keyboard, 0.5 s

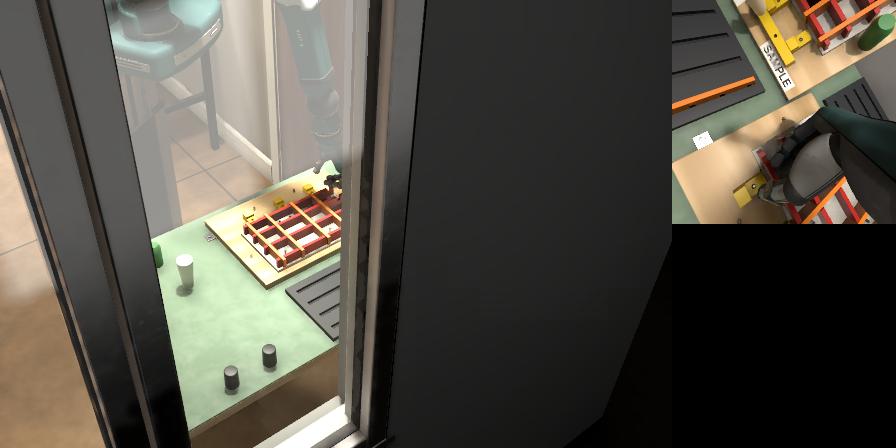R -7 1190 1530, -39 88 28, 75 47 -46, 20, tips 15 13 125, 21 47 120, 5 50 122. Base. Camera 1257, 1 66 75, 100 -1 0

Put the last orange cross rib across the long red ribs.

> d37 w49 k5 q27 l3 x1
